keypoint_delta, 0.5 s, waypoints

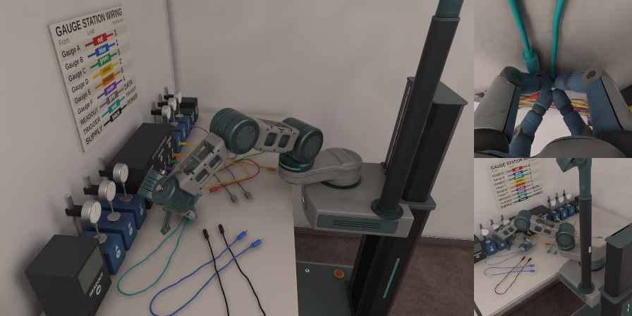R -157 682 829, 19 74 64, -53 -47 70, 4, tips 0 -14 154, 17 0 155, 0 9 152, -10 0 152. Base. Camera 1566, 0 52 85, 100 0 0

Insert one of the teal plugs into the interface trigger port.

R516445522458499513456503500t500502500i491500496m500499500r501500500 B500500500
